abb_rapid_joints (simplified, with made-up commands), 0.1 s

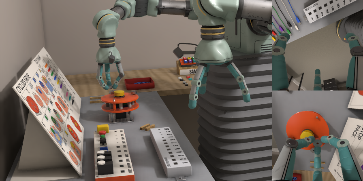R joints 100 16 -107 77 -105 94 -120, 566 -66 135, 0 0 -100, 87 -49 0, 19, tips 0 -17 146, 15 9 146, -15 9 146. L joints 115 83 -103 104 -129 126 -113, 378 509 209, 0 0 -100, 0 -100 0, 142, tips 0 82 147, 71 -41 147, -71 -41 147. Torso joints 324. Base. Camera 780 1525 494, -19 -95 -23, -98 21 -6
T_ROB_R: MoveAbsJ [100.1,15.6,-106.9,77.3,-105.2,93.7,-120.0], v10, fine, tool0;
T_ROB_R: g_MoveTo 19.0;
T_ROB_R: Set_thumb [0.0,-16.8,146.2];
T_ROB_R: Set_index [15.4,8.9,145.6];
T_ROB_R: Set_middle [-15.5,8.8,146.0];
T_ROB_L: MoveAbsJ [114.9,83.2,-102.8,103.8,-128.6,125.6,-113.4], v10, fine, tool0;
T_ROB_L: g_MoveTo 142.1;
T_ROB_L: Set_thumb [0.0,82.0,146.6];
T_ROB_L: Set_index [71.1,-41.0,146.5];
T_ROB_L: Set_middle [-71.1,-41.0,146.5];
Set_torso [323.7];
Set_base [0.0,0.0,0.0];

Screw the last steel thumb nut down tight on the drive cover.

T_ROB_R: MoveAbsJ [99.9,8.8,-108.2,72.9,-102.9,91.9,-148.4], v300, fine, tool0;
T_ROB_R: g_MoveTo 4.4;
T_ROB_R: Set_thumb [0.0,-8.1,142.1];
T_ROB_R: Set_index [5.5,3.1,140.8];
T_ROB_R: Set_middle [-4.4,2.6,139.9];
Set_base [0.2,0.1,0.0];
